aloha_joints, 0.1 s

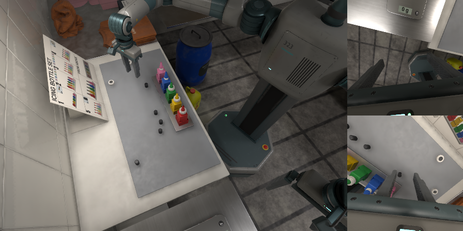R joints 77 77 -72 101 -91 96 13, 518 -545 161, -1 1 -100, 17 -98 -2, 50. L joints 88 46 -63 110 -82 115 -114, 550 261 297, 0 0 -100, 0 -100 0, 128. Torso joints 710. Base. Camera 826 55 876, -35 -35 -87, -73 69 2
[1.541, 0.795, -1.093, 1.913, -1.431, 2.006, -1.998, 1.00, 1.349, 1.346, -1.258, 1.763, -1.587, 1.672, 0.235, 0.39, 0.710, 0.000, 0.000, 0.000]

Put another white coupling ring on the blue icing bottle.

[1.543, 0.794, -1.092, 1.910, -1.429, 2.008, -1.998, 1.00, 1.352, 1.315, -1.307, 1.569, -1.627, 1.614, -0.403, 0.39, 0.709, 0.000, 0.000, 0.000]
